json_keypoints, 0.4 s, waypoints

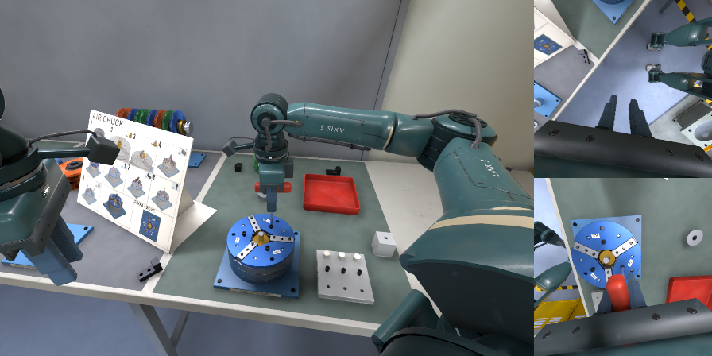R 434 -318 156, 0 -2 -100, 81 -58 1, 17. L 399 30 259, 0 0 -100, -96 27 0, 22. Base. Head -37 34. Camera 100 -53 517, 66 -50 -57, -60 -80 0
{"right": {"points": [433.9, -316.0, 275.7, 418.4, -307.4, 155.6, 448.7, -329.2, 155.9]}, "left": {"points": [398.8, 30.4, 379.4, 379.0, 36.0, 259.4, 419.4, 24.9, 259.5]}, "base": [0.0, 0.0, 0.000], "head": [-0.648, 0.602]}

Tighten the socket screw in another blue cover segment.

{"right": {"points": [433.8, -315.9, 269.5, 425.1, -312.7, 149.4, 442.2, -323.9, 149.6]}, "left": {"points": [399.0, 30.5, 379.4, 379.1, 36.1, 259.3, 419.5, 25.0, 259.4]}}
